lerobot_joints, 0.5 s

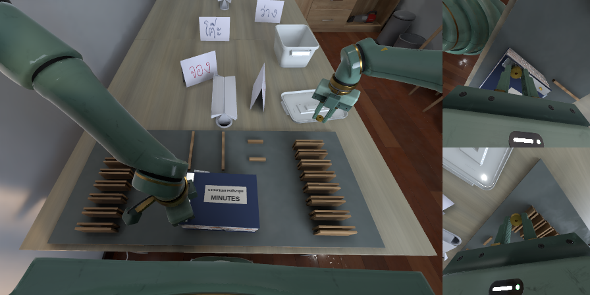R joints 98 37 -115 63 -101 81 -148, 593 -326 879, 0 0 -100, -53 -85 0, 23. L joints 114 14 -137 136 -128 58 44, 275 107 859, 0 0 -100, 90 44 0, 23. Torso joints 319. Base. Head 2 56. Camera 145 3 1342, 56 2 -83, 3 -100 0
{"right_j1.pos": 98.2, "right_j2.pos": 37.1, "right_j3.pos": -114.7, "right_j4.pos": 63.1, "right_j5.pos": -101.0, "right_j6.pos": 81.1, "right_j7.pos": -147.6, "right_grip.pos": 21, "left_j1.pos": 113.8, "left_j2.pos": 13.8, "left_j3.pos": -136.8, "left_j4.pos": 136.3, "left_j5.pos": -127.9, "left_j6.pos": 58.4, "left_j7.pos": 44.3, "left_grip.pos": 21, "t1.pos": 318.7, "forward.pos": 0.0, "left.pos": 0.0, "turn_left.pos": 0.0, "pan.pos": 1.8, "tilt.pos": 56.1}

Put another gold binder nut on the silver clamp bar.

{"right_j1.pos": 98.1, "right_j2.pos": 37.2, "right_j3.pos": -114.7, "right_j4.pos": 63.1, "right_j5.pos": -101.0, "right_j6.pos": 81.0, "right_j7.pos": -147.6, "right_grip.pos": 0, "left_j1.pos": 114.7, "left_j2.pos": 12.5, "left_j3.pos": -137.8, "left_j4.pos": 136.2, "left_j5.pos": -128.0, "left_j6.pos": 56.0, "left_j7.pos": -14.2, "left_grip.pos": 16, "t1.pos": 319.1, "forward.pos": -0.1, "left.pos": 0.0, "turn_left.pos": 0.0, "pan.pos": 1.9, "tilt.pos": 56.1}
